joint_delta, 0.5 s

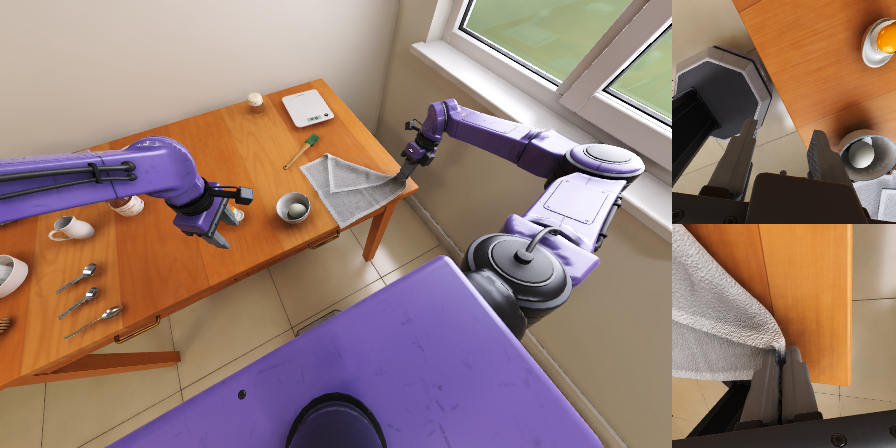R joints 74 84 90 88 83 89 -30, 445 -470 800, -2 33 -94, 4 -94 -33, 7. L joints 142 20 44 115 -29 -68 134, 418 80 942, 0 0 -100, 81 -58 0, 47. Torso joints 692. Camera 108 -31 1390, 42 -23 -88, -47 -88 0

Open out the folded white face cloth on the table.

R491494492486516482491529 L500500500500500500500500
